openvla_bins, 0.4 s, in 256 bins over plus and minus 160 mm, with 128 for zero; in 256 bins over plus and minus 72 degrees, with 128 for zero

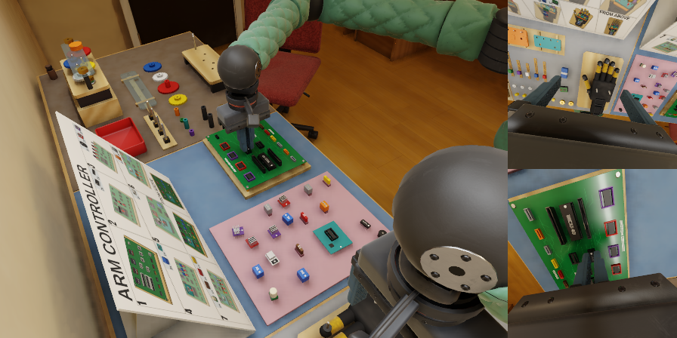R -17 -59 892, 6 70 71, -87 39 -31, 8. L 143 176 370, 6 71 71, -46 -61 65, 110. Camera 628, -6 -70 -71

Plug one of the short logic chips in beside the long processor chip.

127 126 127 128 128 128 0 128 128 128 128 128 128 255
